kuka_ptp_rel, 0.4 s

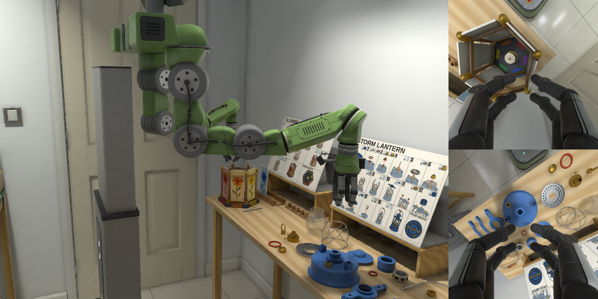R joints 24 3 73 34 58 -143 -28, 521 -387 1051, 1 3 -100, 49 87 3, 24, tips 19 -20 146, 18 20 146, -18 20 146, -18 -20 146. L joints 28 1 72 32 50 -131 -30, 511 412 1011, 2 -3 -100, -63 77 -4, 24, tips 19 20 146, 18 -20 147, -18 -19 147, -18 20 147. Torso joints 820. Base. Camera -269 -1251 1431, 40 90 -20, 92 -40 2

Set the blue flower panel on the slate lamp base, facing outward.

R: PTP_REL {A1 0.05, A2 -0.19, A3 0.17, A4 0.08, A5 0.07, A6 -0.07, A7 0.01}
R: GRIP(23.9)
L: PTP_REL {A1 -6.84, A2 17.29, A3 -10.93, A4 -11.10, A5 -6.72, A6 9.83, A7 22.93}
L: GRIP(24.2)
